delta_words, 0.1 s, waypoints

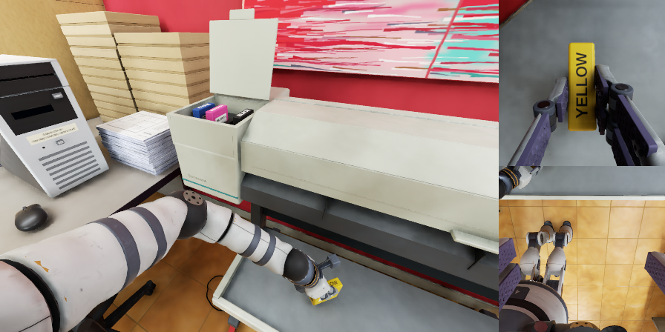R 330 57 77, 0 100 0, 89 0 -45, 120. L 225 616 280, 55 82 17, 29 0 -96, 25. Camera 710, 0 56 83, 100 0 0

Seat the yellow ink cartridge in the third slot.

R right 0 L left 12 up 16 near 5 tipaway 0 close 25
